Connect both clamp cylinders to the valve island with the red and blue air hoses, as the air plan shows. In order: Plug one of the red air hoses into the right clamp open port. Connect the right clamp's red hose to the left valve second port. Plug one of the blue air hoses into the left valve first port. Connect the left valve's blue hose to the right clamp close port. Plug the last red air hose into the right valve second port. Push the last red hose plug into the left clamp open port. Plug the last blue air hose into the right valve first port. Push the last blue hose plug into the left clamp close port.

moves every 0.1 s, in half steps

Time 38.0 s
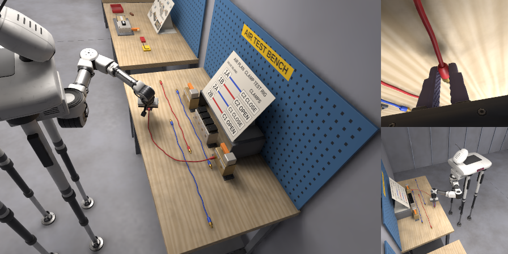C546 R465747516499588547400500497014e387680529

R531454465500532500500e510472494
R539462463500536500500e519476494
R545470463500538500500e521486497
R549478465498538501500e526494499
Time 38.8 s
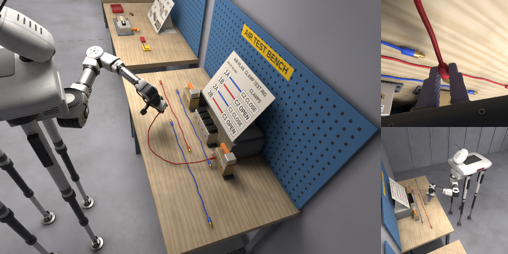C546 R485737500523589540414500550014e397675528

R556498470500538500500
R557500468500538500500
R560502468499538498500
R561502470499538498500
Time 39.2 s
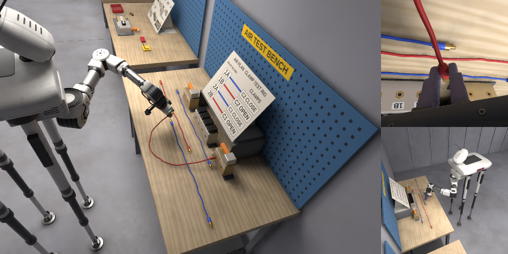C546 R498737494534589532432500573014e404678527

R563506471500538500500e536508495
R564510473500536500500
R568512475500536500500
R568516477500536500500
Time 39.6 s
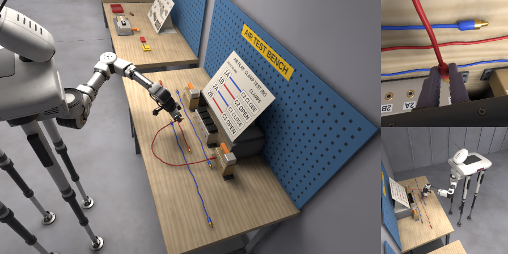C546 R512739488541589521455499589014e413681526

R566518484500530500500
R559520491499522498500
R546518497e526510493
R530514503e520502493
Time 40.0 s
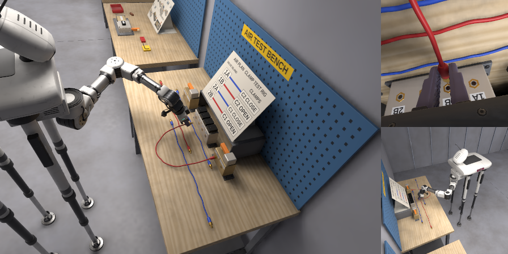C546 R524743486543589515467500594014e421685524

R517506504e510502496
R506502500e504504499
hold
hold
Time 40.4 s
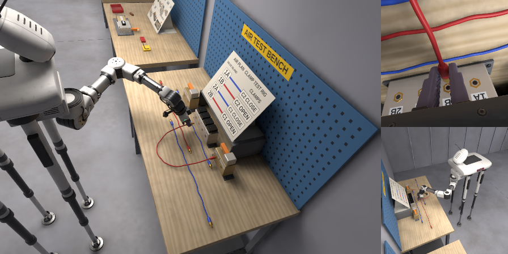C546 R525744486543589515467500594014e423686524

R510502499
R521504500
R524504503
R524500506
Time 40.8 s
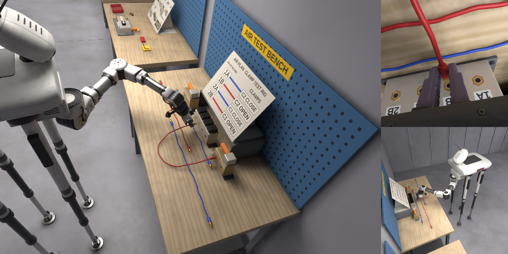C546 R529745487543589515466500594014e426687523

R518500505
R514500504
R512500505
R512500505
